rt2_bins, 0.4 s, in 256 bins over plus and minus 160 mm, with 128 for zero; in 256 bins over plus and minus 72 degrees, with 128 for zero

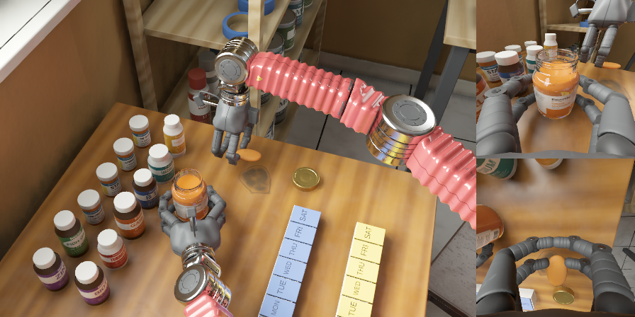R 720 -444 37, 1 14 -99, -4 -99 -14, 0, tips 19 -8 130, 18 3 130, -18 21 129, -18 -18 130. L 754 -290 48, 46 -86 -22, -88 -47 0, 63, tips 18 39 146, 18 -39 147, -18 -38 146, -18 38 146. Camera 464 259 885, 21 -62 -76, -95 -32 0

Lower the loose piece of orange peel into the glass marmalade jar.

0 128 129 133 128 128 128 254 128 128 128 128 128 128 128 128 128 128 128 128 128 128 128 128 128 128 159 128 128 128 128 128 128 128 128 128 128 128 128
